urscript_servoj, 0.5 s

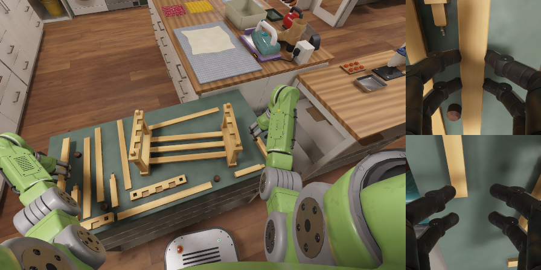R joints 24 0 45 61 135 134 12, 507 -360 91, 5 7 -100, -10 99 6, 36, tips 18 -26 146, 18 26 147, -18 26 147, -18 -26 146. L joints 40 22 33 40 142 116 17, 485 532 52, 0 -2 -100, -10 99 -2, 21, tips 19 18 146, 18 -19 146, -18 -19 146, -18 18 145. Torso joints 760. Base. Camera 103 -12 794, 54 -10 -84, -19 -98 0
servoj([0.4131, 0.0087, 0.7898, 1.0718, 2.3552, 2.3449, 0.2115]) # right
rq_move(182) # right
set_thumb([0.018, -0.026, 0.146]) # right
set_index([0.018, 0.026, 0.147]) # right
set_middle([-0.018, 0.026, 0.147]) # right
set_ring([-0.018, -0.026, 0.146]) # right
servoj([0.7000, 0.3787, 0.5692, 0.6902, 2.4819, 2.0276, 0.2967]) # left
rq_move(212) # left
set_thumb([0.019, 0.018, 0.146]) # left
set_index([0.018, -0.019, 0.146]) # left
set_middle([-0.018, -0.019, 0.146]) # left
set_ring([-0.018, 0.018, 0.145]) # left
set_torso([0.760])
set_base([0.000, 0.000, 0.0000])

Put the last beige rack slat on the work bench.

servoj([0.4129, 0.0080, 0.7905, 1.0720, 2.3543, 2.3455, 0.2112]) # right
servoj([0.6995, 0.4323, 0.4395, 0.6699, 2.5536, 1.8634, 0.4268]) # left
rq_move(243) # left
set_thumb([0.019, -0.013, 0.130]) # left
set_index([0.018, 0.022, 0.121]) # left
set_middle([-0.018, 0.022, 0.121]) # left
set_ring([-0.018, -0.022, 0.121]) # left
set_base([0.000, 0.000, 0.0001])
